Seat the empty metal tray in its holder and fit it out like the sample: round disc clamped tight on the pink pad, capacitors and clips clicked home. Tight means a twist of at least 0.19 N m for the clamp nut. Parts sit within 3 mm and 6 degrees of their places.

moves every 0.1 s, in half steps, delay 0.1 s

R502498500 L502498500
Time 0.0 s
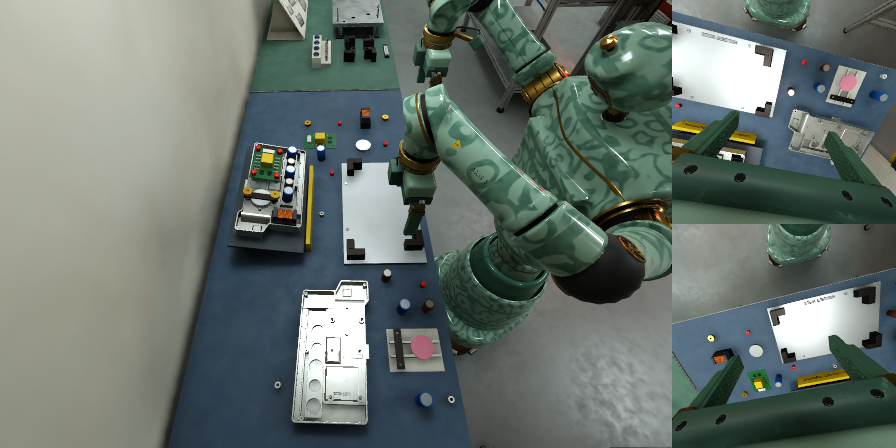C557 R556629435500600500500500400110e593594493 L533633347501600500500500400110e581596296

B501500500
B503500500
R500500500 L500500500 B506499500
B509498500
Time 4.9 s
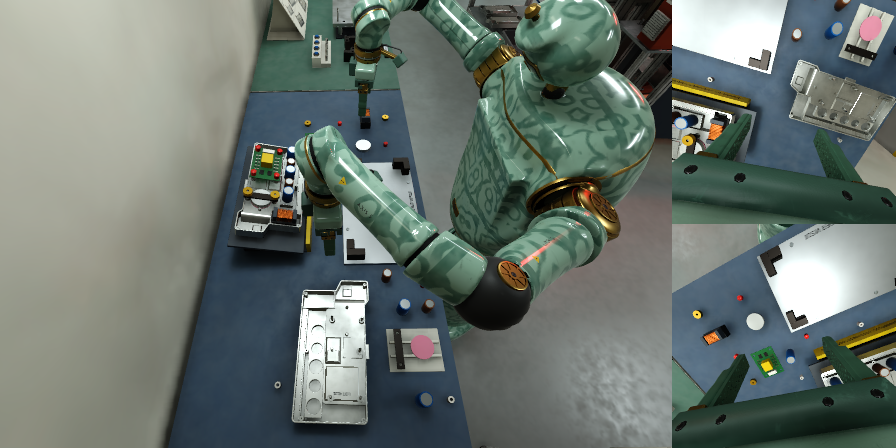C557 R519646449500600500478500402095e558600509 L494645336501600500506500400081e547600287

R510592543500532500494 L502564415500492500488
R509594545500532500500 L502564415498490500500
R509594545500532500494 L502566415498490500488
R511594545500532500500 L502566415500490500500
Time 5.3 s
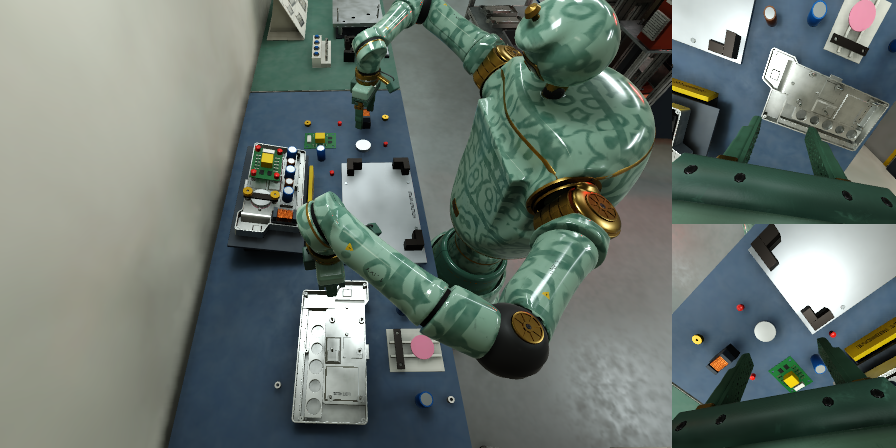C557 R520665458500600500457500409083e564612517 L495658319501600500512500401057e554610276

R508590543500532500495 L502564415500490502487
R509584539500530500500 L503564417499492502500
R508576533500526500500 L502564423498492500500
R505564521500516500500 L502558448500494500500
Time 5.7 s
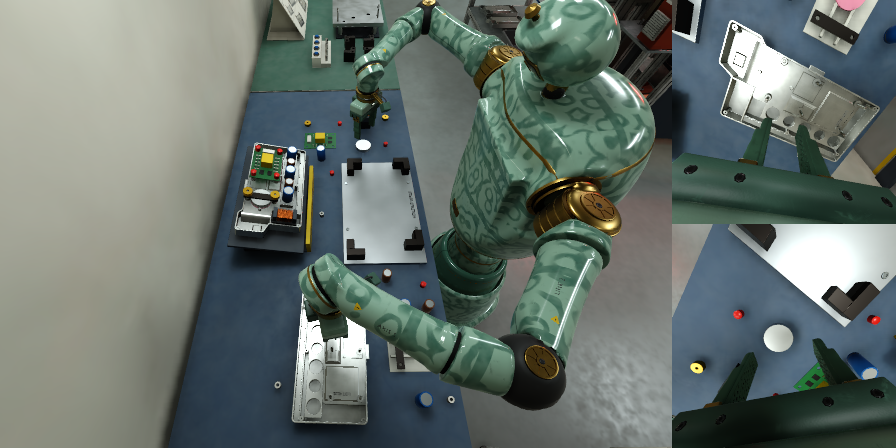C557 R522687468500600500435500424072e569622521 L495675299500600500520500402032e561619269

R503550512 L500550475
R501528506 L500528492
hold
hold
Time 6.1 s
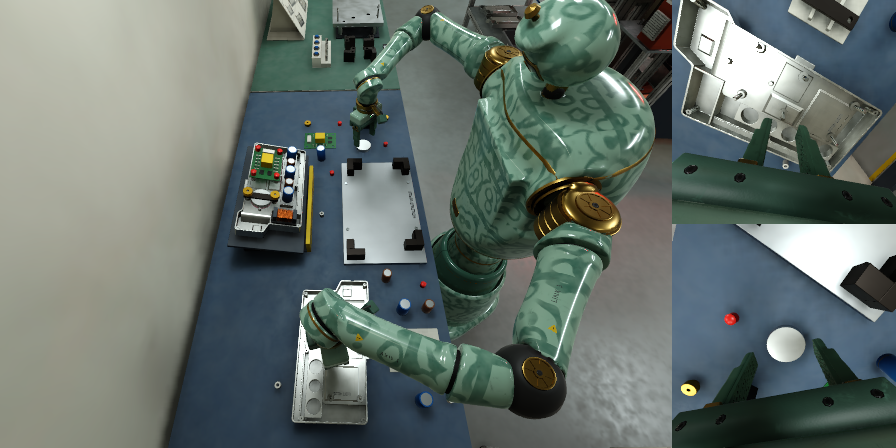C557 R522699472501600500429500429072e571626522 L495685291500600500522500403032e563624267

hold
hold
hold
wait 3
R502500500 L503522503
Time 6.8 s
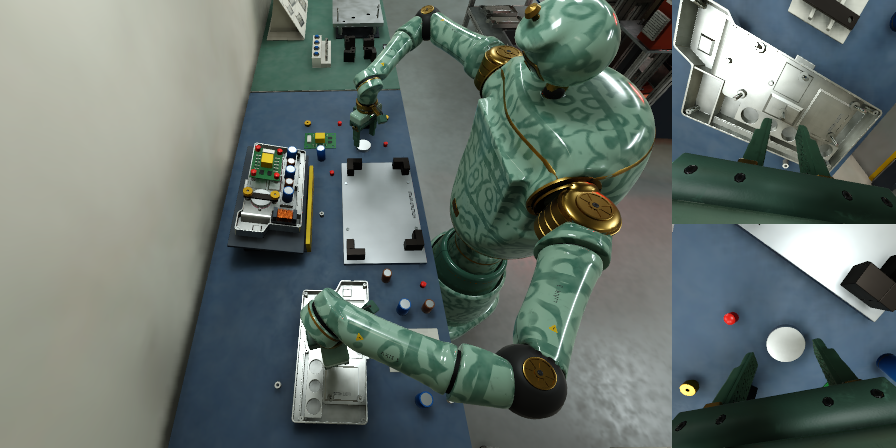C557 R522698472500600500429500429072e571626522 L495685291500600500522500403032e563624267

L503546505
L503552503
L500544500498500500494
L500528498
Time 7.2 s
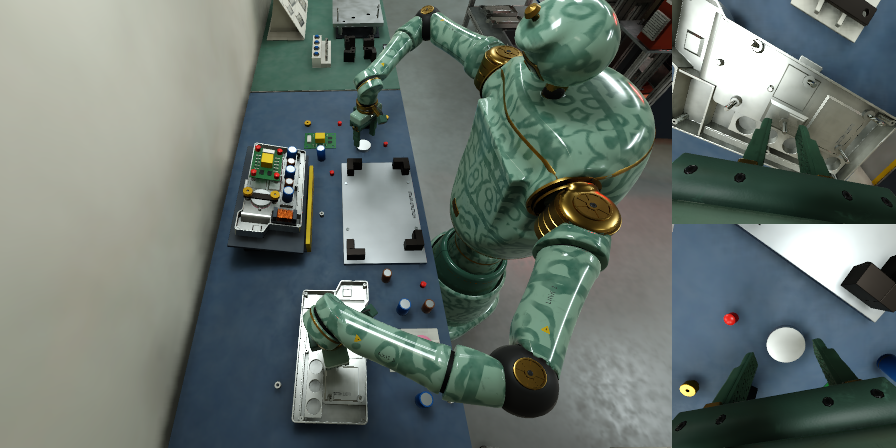C557 R523699472500600500429500429072e571626522 L495694292500600500522500403032e562627267

L502512500500500500473
hold
hold
hold
L502498501
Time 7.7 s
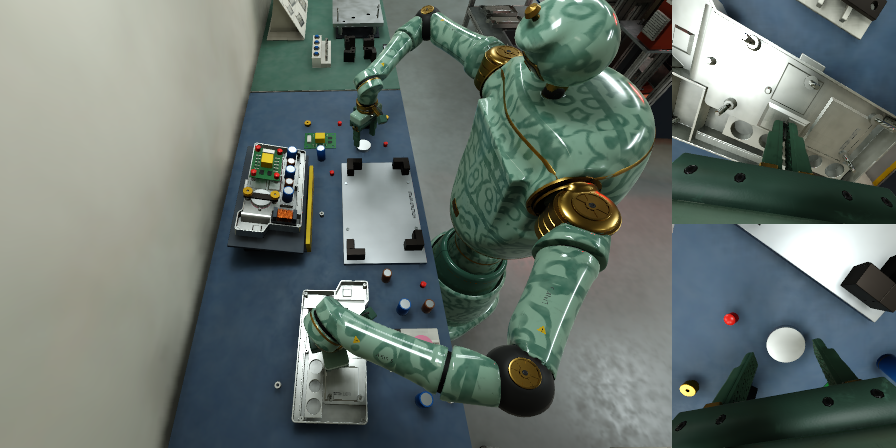C557 R523699472500600500429500429072e571626522 L495697292500600500522500403006e562629268

L502484501
L502468501
L499442502
R502498501 L501424504
L507412513500504502500
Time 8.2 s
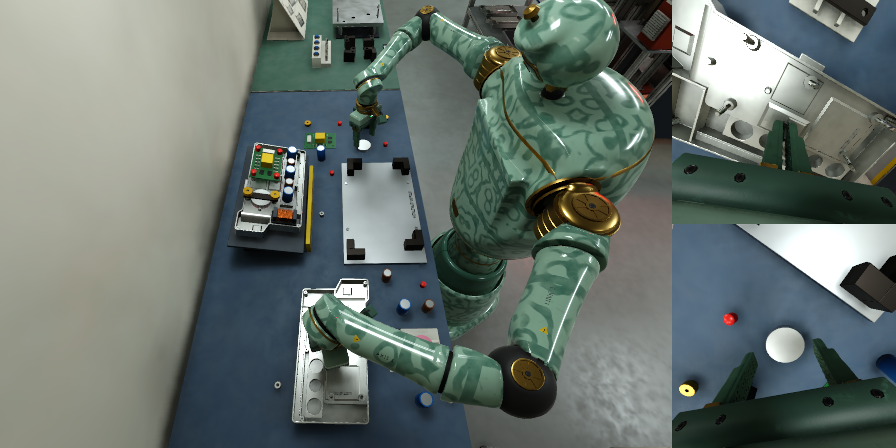C557 R522699471500600500429500429072e571626522 L495694292501600499522499403006e562627267

L515420521500512502500
L522444532500524502500
L528468539502532501500
L533482543502536501500
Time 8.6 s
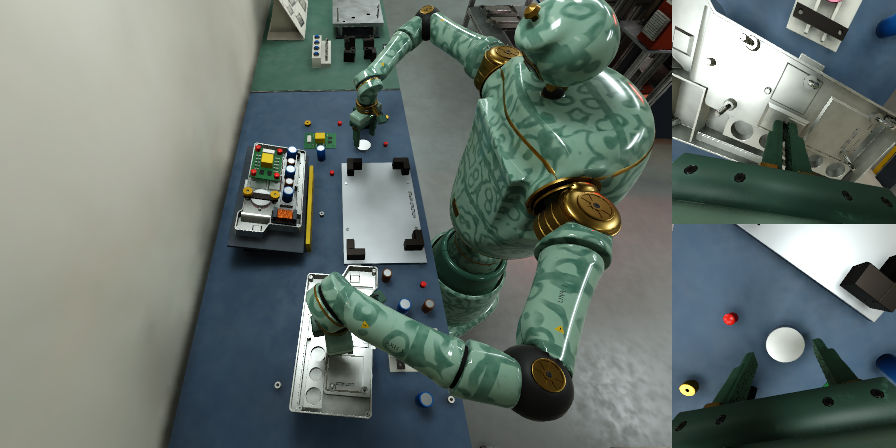C557 R522698472500600500429500429072e571626522 L498679295501600499516499401006e564622266

L536488547500538502500
L536490549500538500500
L538490548502536500500
L538492548502536500500
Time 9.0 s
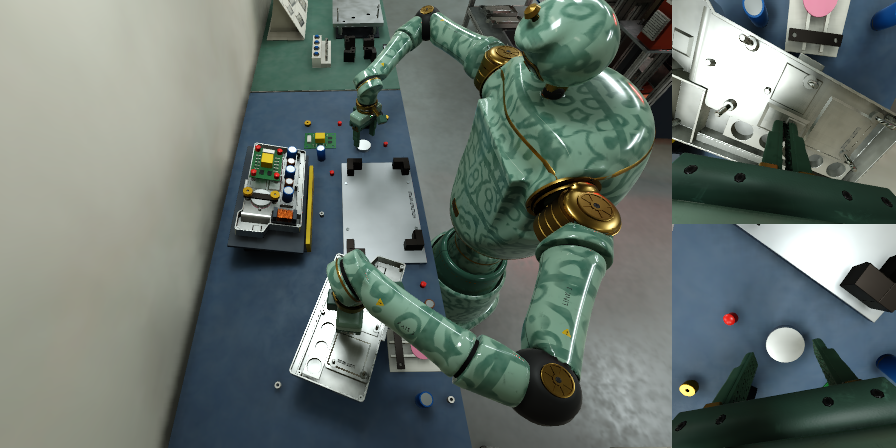C557 R522699472500600500429500429072e571626522 L506677305500600499485499401006e566622265

L538492548502536500500
L536490555500538500500
L535490559500538500500
L528492555501538498500
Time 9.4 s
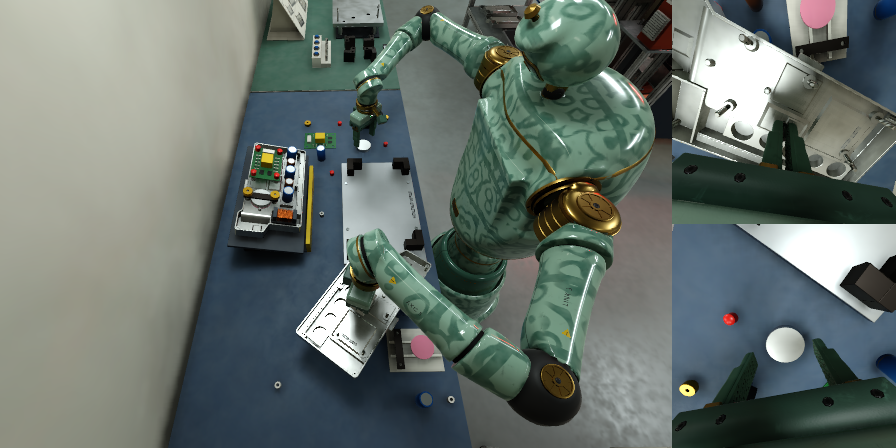C557 R522699471500600500429500429072e571626522 L513677315499600500461499408006e565622265

L519492547501538498500
L512492542500538500500
L510492543500538500500
L511492545500536500500
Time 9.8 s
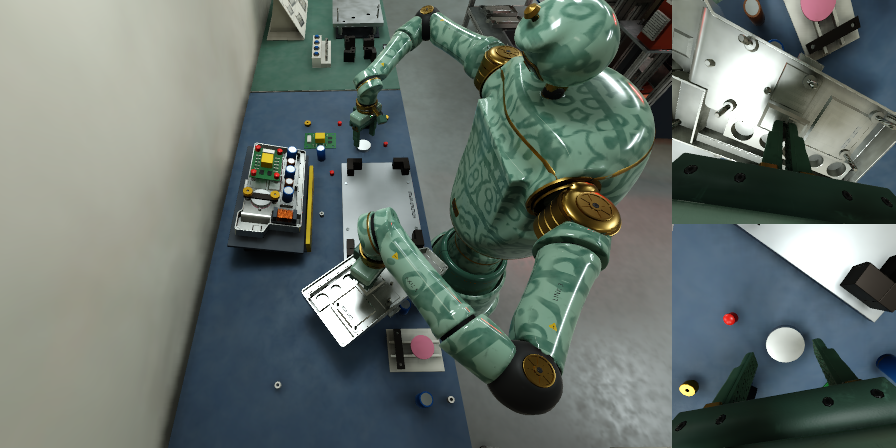C557 R522699472500600500429500429072e571626522 L518677327500600499433499426006e561622269

L511492547500536500500
L511492547502536500500
L511492547502536500500
L511492547500536500500
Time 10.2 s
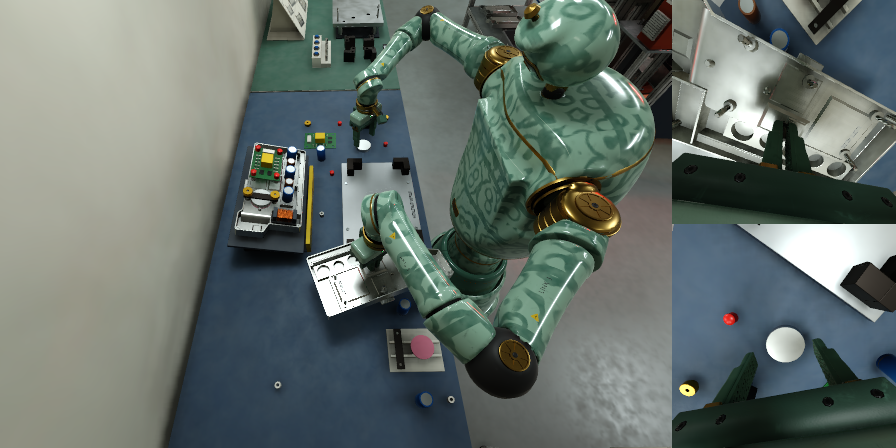C557 R522699472500600500429500429072e571626522 L520677336500600499417499445006e555623273

L511492547500536500500
L511492547500536498500
L511492547500536498500
L511492547500536500500
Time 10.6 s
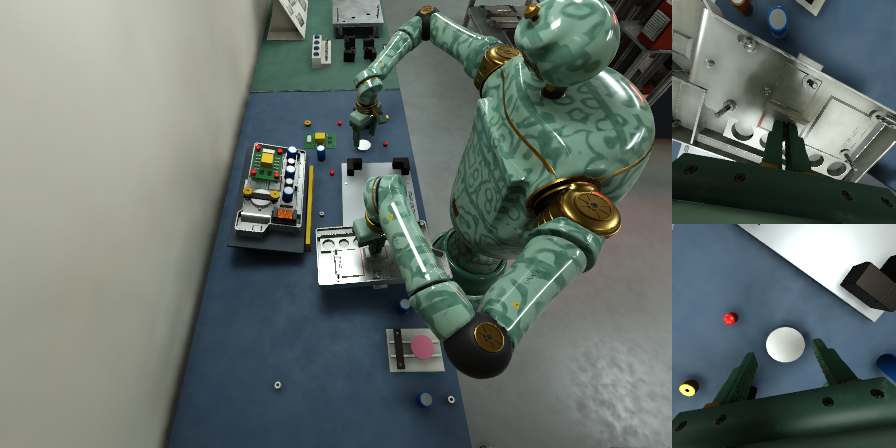C557 R522699472500600500429500429072e571626522 L522677347500600500404500474006e548624280

L511492547500536500500
L511492547500536500500
L511492547500536500500
L511492547500536500500
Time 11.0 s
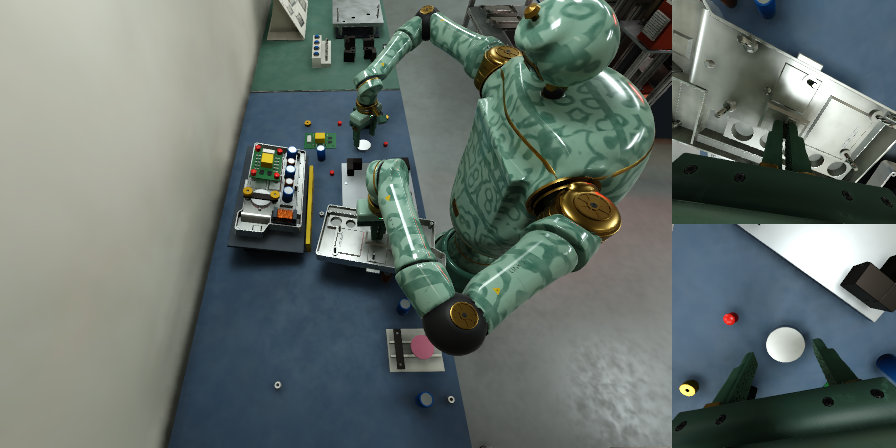C557 R522699472500600500429500429072e571626522 L524677356500600499400500498006e542625288

L511492547500536500500
L511492547500536500500
L511492547500536498500
L511492547501536498500
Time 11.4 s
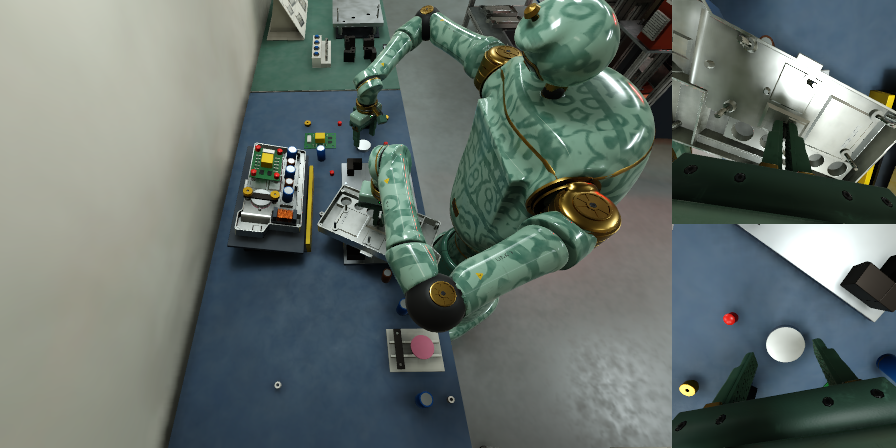C557 R522699472500600500429500429072e571626522 L526677368499600499405500530006e537626297

L511492547502536500500
L511492547500536502500
L511492547498536500500
L511492547500536500500
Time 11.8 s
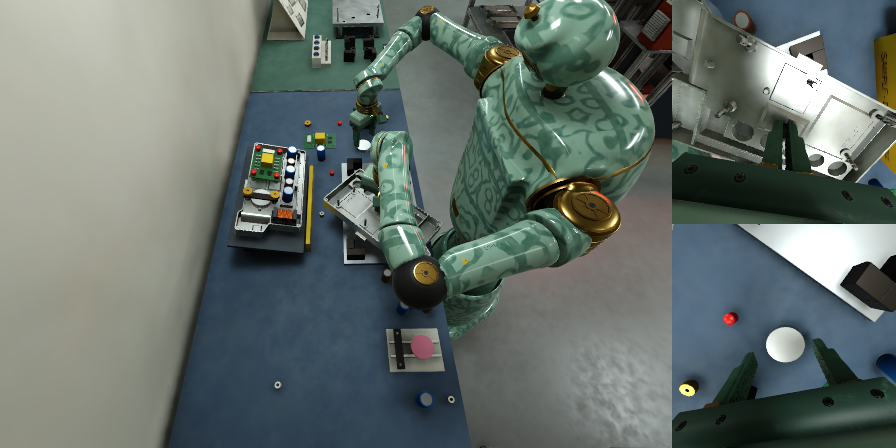C557 R522699472500600500429500429072e571626522 L528677378500600500417500555006e533628306

L511492545500536500500
L511492545500536500500
L511492547500536500500
L511492547500536500500
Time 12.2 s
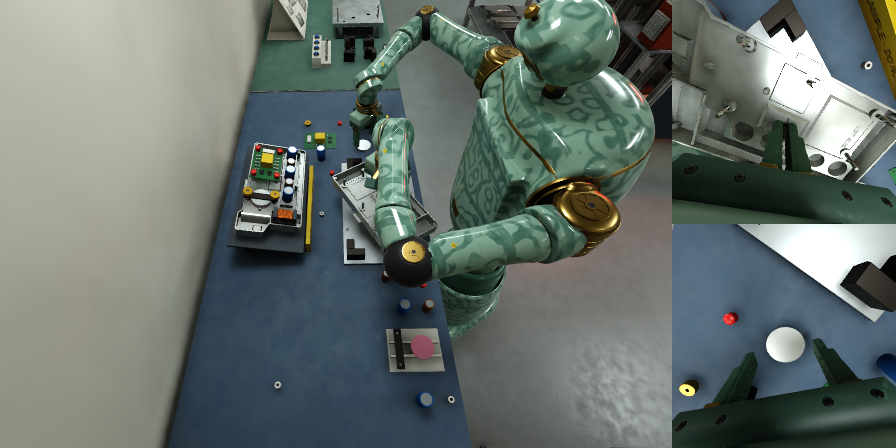C557 R522699472500600500429500429072e571626522 L530677388500600500436500576006e530630317

L511492545500536500500
L509494539500536500500
L508496533500536500500e502524534
L509504529500528500500e504526532
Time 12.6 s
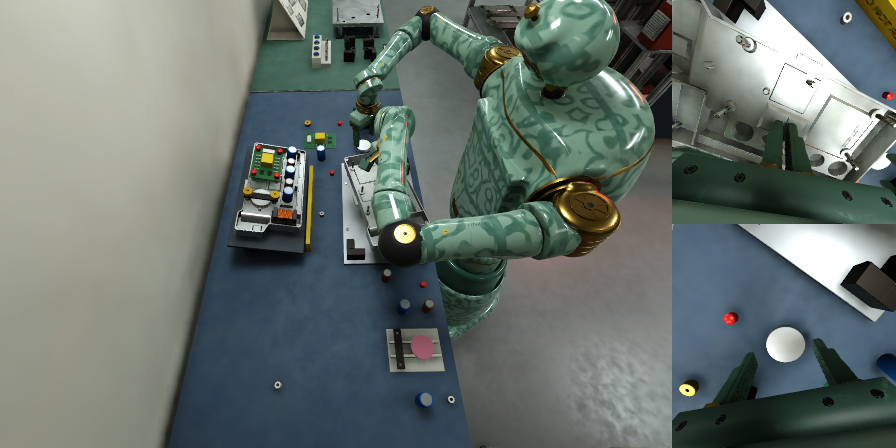C557 R522699472500600500429500429072e571626522 L532677398500600500460500591006e529632327

L508512525500518500500e502520526
L506522517e502522518
L502524510e504522509
L503514503e503512503
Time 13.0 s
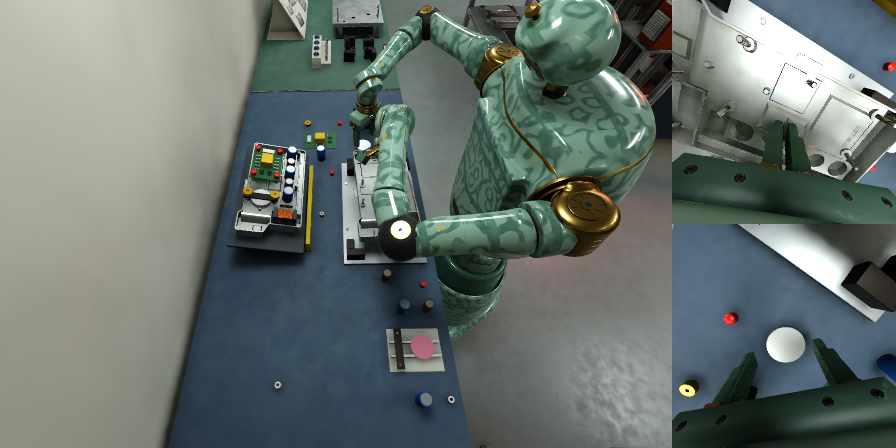C557 R522699472500600500429500429072e571626522 L533681404500600500474500597006e530639333

Le500498502
hold
hold
hold
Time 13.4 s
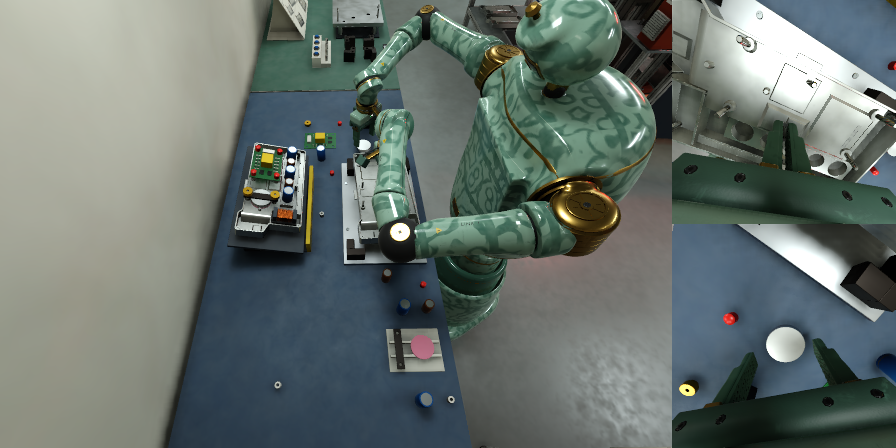C557 R522699472500600500429500429072e571625522 L533684404500600500474500596006e531641333

hold
L501492498
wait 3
L504494499498504500500
L503496497498508500500
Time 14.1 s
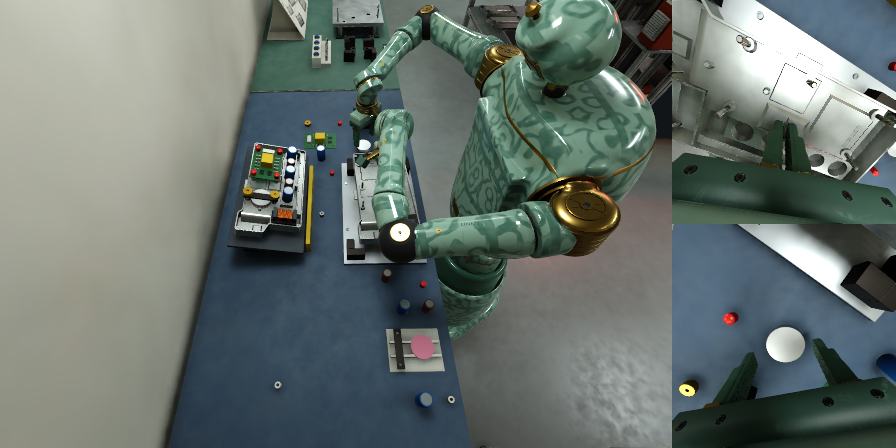C557 R522699472500600500429500429072e571625522 L533684404500600500474500596006e531641333

L503500497500508500500
L502502500500504500500
L502502500
L502502500
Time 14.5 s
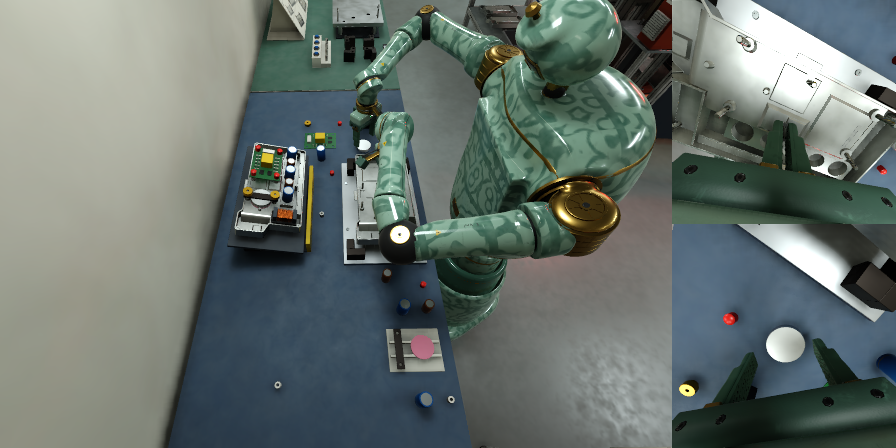C557 R522699472500600500429500429072e571625522 L533686404500600500479500598006e531643333

L502504500
L502504500
L502504500
L502504500
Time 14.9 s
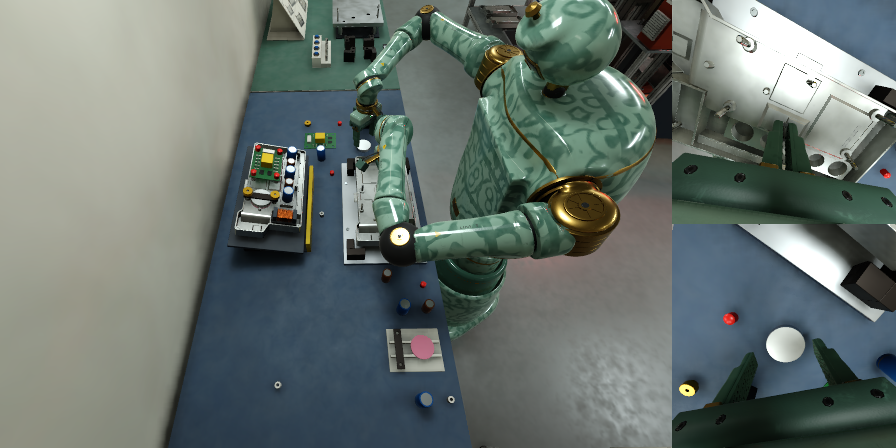C557 R522699472500600500429500429072e571625522 L533688404500600500479500598006e532645333

L501504498
L501502498
L502502500
L504504501
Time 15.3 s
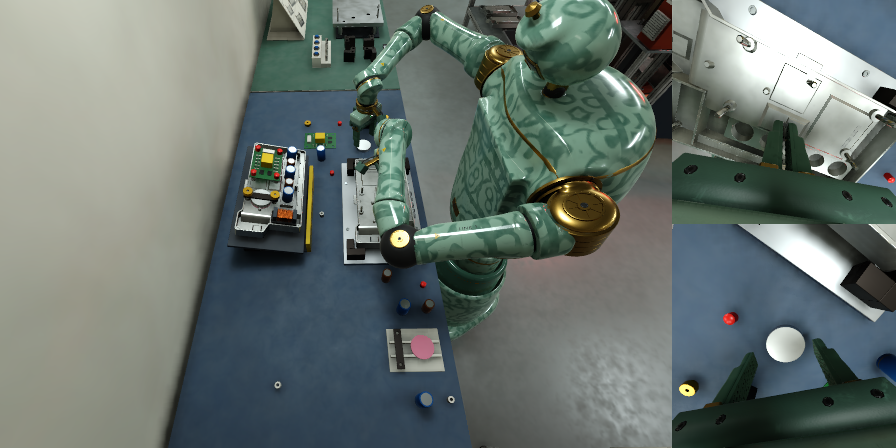C557 R522699472500600500429500429072e571625522 L533691404500600500479500598006e532647332

L504502499
L504500499
L504500499
L502498500
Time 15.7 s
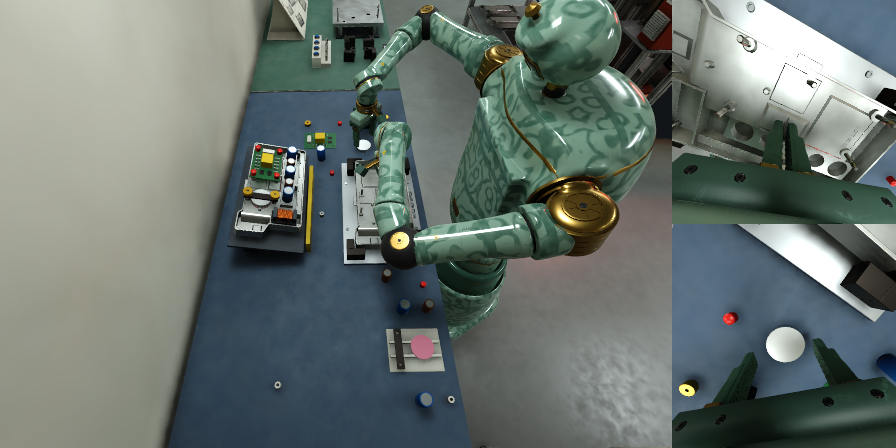C557 R522699472500600500429500429072e571625522 L533693404500600500478500598006e533648332

L502496500
hold
hold
L502492500
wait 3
L502498500500500500516
hold
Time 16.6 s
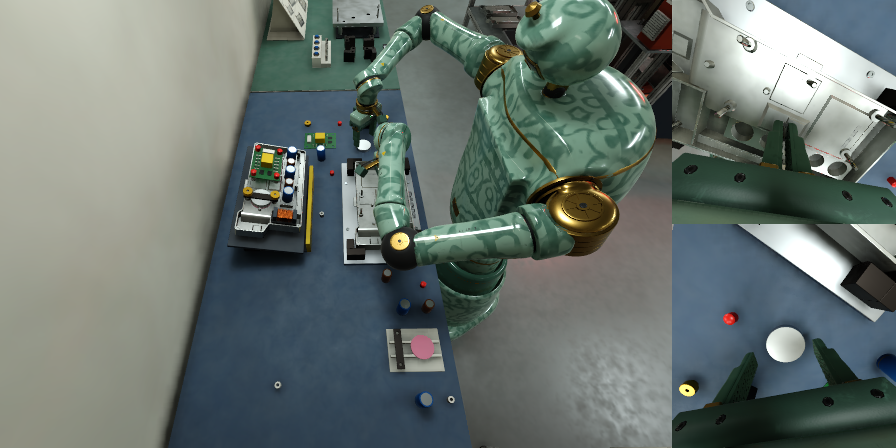C557 R522699472500600500429500429072e571625522 L533693404500600500478500598006e533649332

hold
hold
hold
L501480498
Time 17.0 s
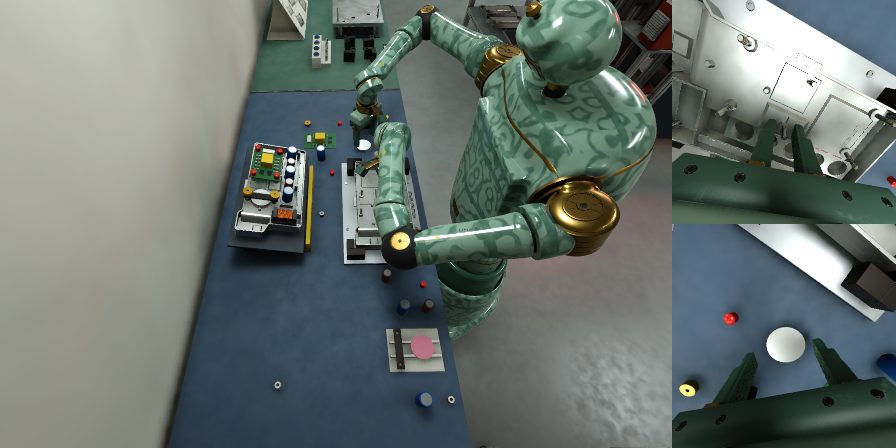C557 R522699472500600500429500429072e571625522 L533693404500600500479500598022e533649332

L504458493500500500504
L507446469
L511444444500500500505
L513464419
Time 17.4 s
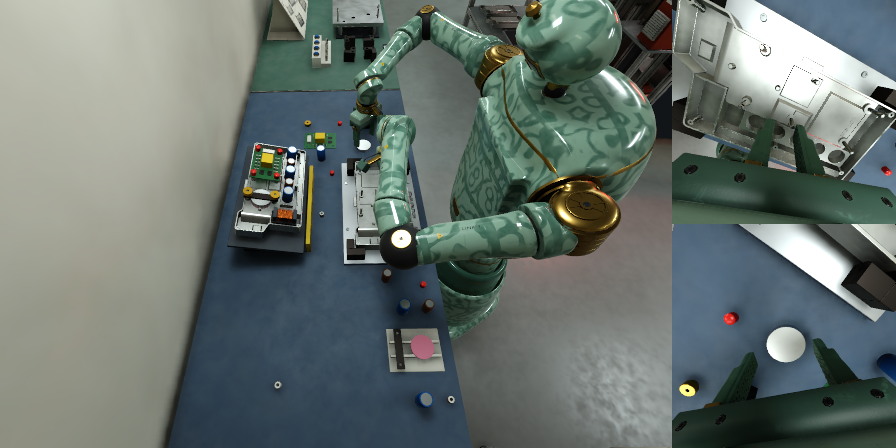C557 R522699472500600500429500429072e571625522 L534684399499600500478500598031e531642329

L514486404500498498505e513492408
L516496397e524504402
L516500397498498499505e530502402
L514500398
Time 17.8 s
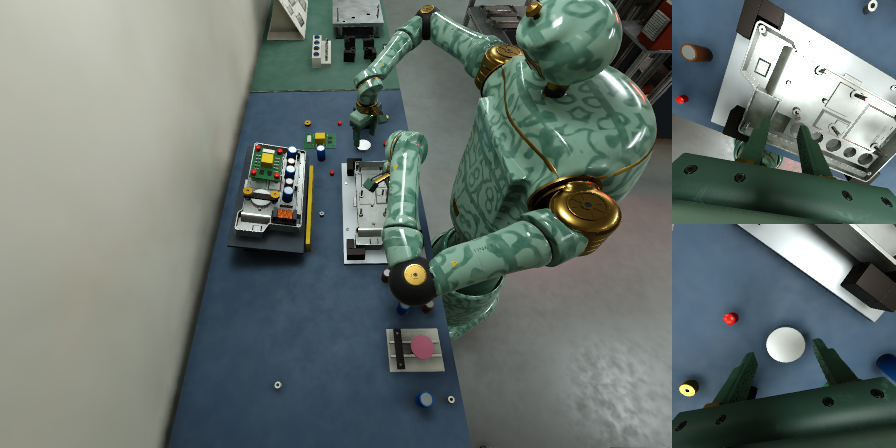C557 R522699472500600500429500429072e571625522 L537681379500600501477499597041e533639310

L512500396500500498506
L506500396500498498500
L497502396498498499505
L489500396e574504414
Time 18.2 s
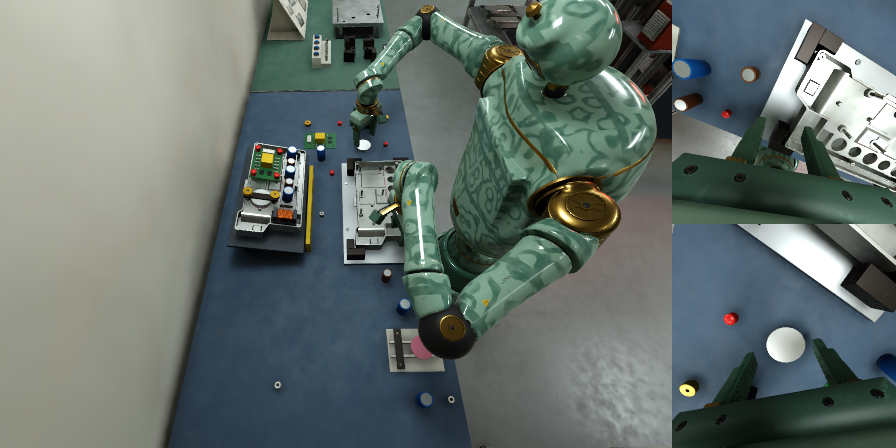C557 R522699472500600500429500429072e571626522 L538681356500600501476499597052e544639288

L487500396498500500505
L494502397498498500500
L499502395498498499504
L506500396
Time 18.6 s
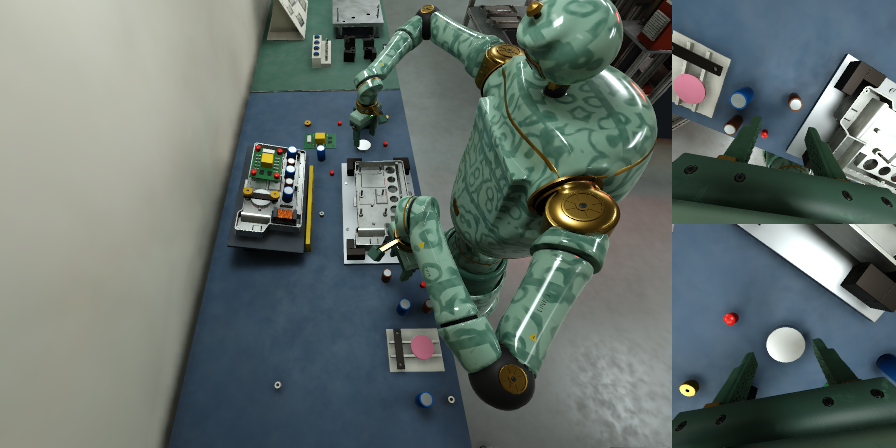C557 R522699472500600500429500429072e571625522 L536681337500600500476500597057e561639270

L512498398500498500505
L523498400
L534500403498498500506
L544508409
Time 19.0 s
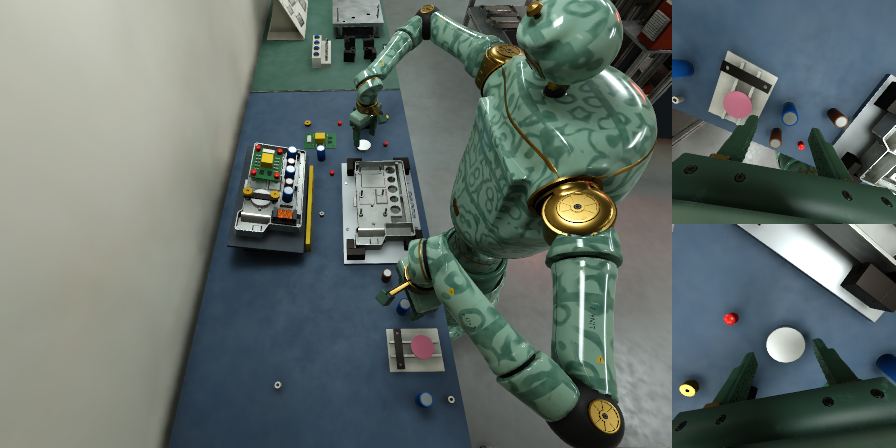C557 R522699472500600500429500429072e571625522 L540681312500600501475500597072e584633258

L550518416
L540542435
L525568459
L512568481
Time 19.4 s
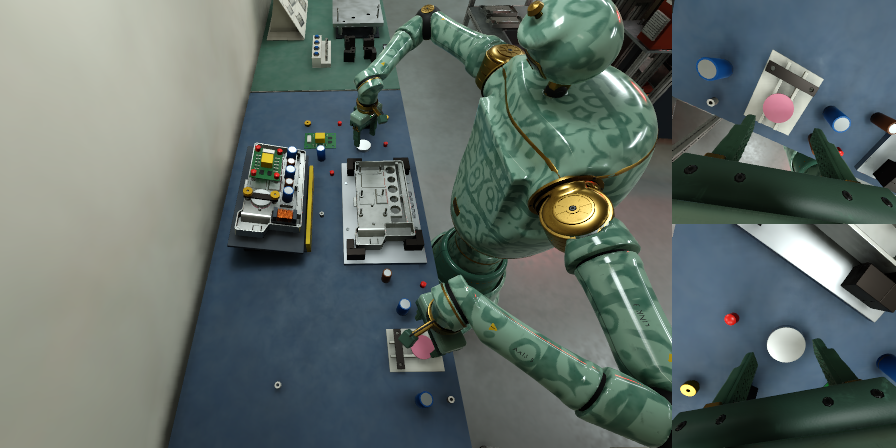C557 R523698472500600500429500429072e571625522 L549688296500600500474500597072e605621254

L504554493
L502530500
hold
hold
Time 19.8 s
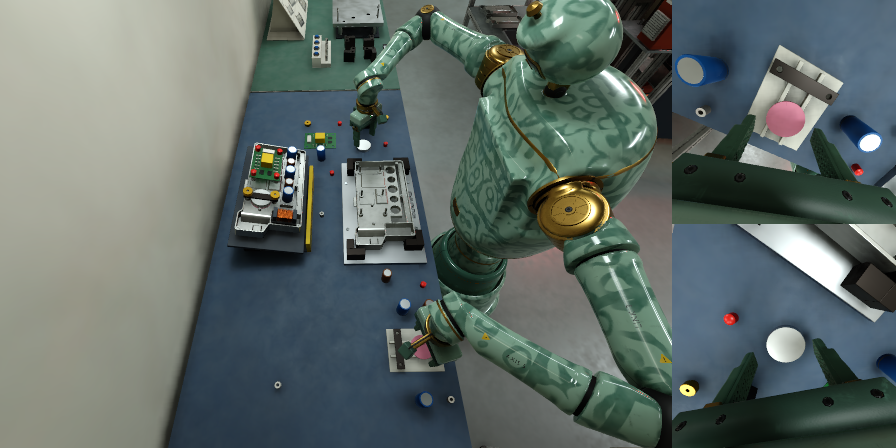C557 R523698472500600500429500429072e571625522 L550698294500600500474500597072e605621253

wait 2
L500512500
L499526502
L499528502
L499522502500500502494
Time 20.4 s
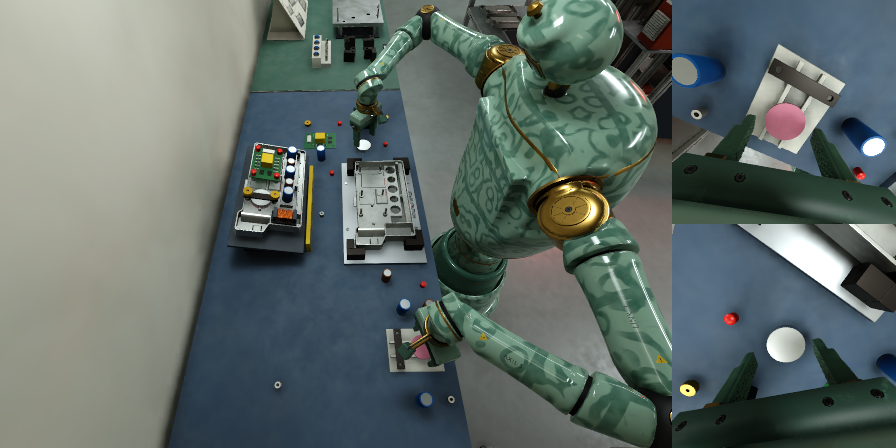C557 R523698472500600500429500429072e571625522 L550700295500600500474500597072e604623254

L500514500
L502508500
hold
hold
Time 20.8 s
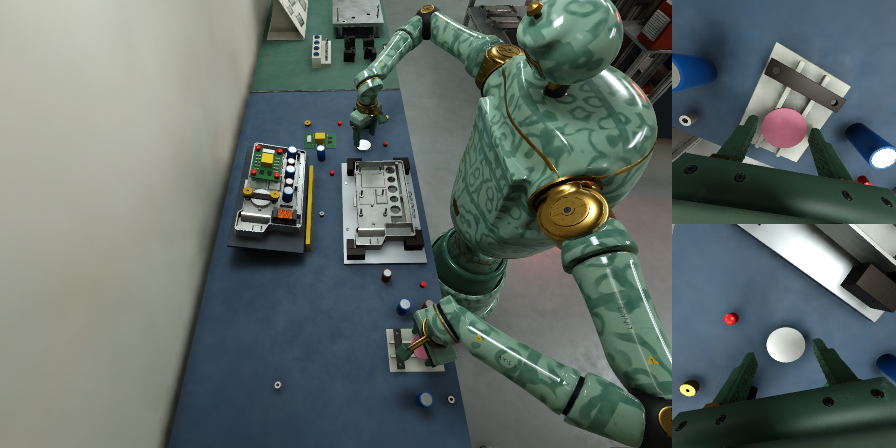C557 R523698472500600500429500429072e571625522 L549704295500600500474500597066e604624254

L500498500500500500478
hold
hold
hold
L502496500
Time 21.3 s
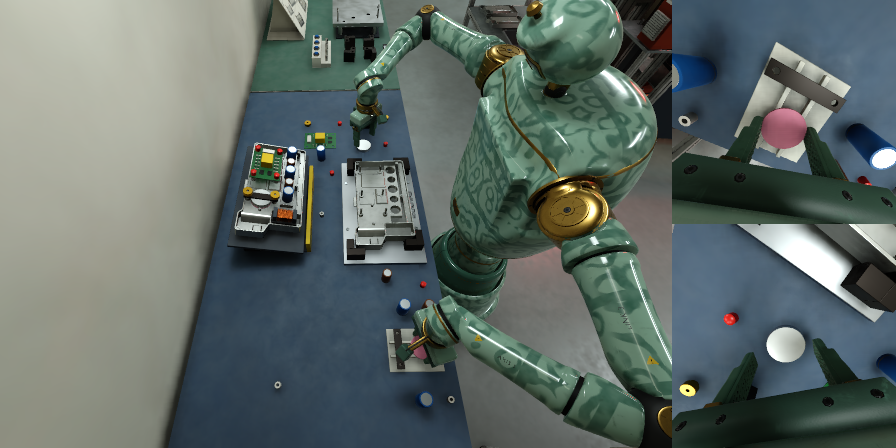C557 R522699472500600500429500429072e571625522 L549704295500600500474500597054e603624254

L502478500
L500456500
L499432504
L498416507
